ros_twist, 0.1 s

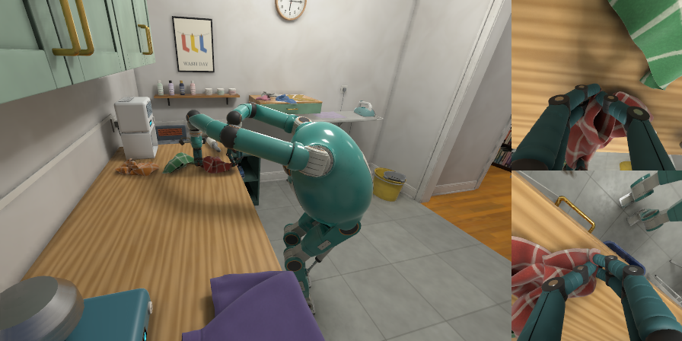R 437 -30 929, 0 0 -100, -89 46 0, 0, tips 0 -9 146, 12 2 147, -12 3 148. L 623 2 931, 0 0 -100, 35 -94 0, 0, tips 0 6 146, 12 -3 147, -12 -5 147. Base. Camera 236 1059 1433, 7 -89 -44, -99 -10 3

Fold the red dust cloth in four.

right_twist: {linear: {x: -0.012, y: 0.003, z: 0.125}, angular: {x: 0.00, y: -0.05, z: -0.29}}
right_gripper: {position: 0.000}
right_thumb: {thumb_x: 0.000, thumb_y: 0.000, thumb_z: 0.000}
right_index: {index_x: 0.000, index_y: 0.000, index_z: 0.000}
right_middle: {middle_x: 0.000, middle_y: 0.000, middle_z: 0.000}
left_twist: {linear: {x: -0.010, y: 0.022, z: 0.117}, angular: {x: 0.05, y: -0.02, z: 0.01}}
left_gripper: {position: 0.000}
left_thumb: {thumb_x: 0.000, thumb_y: 0.000, thumb_z: 0.000}
left_index: {index_x: 0.000, index_y: 0.000, index_z: 0.000}
left_middle: {middle_x: 0.000, middle_y: 0.000, middle_z: 0.000}
cmd_vel: {linear: {x: 0.000, y: 0.000}, angular: {z: 0.00}}
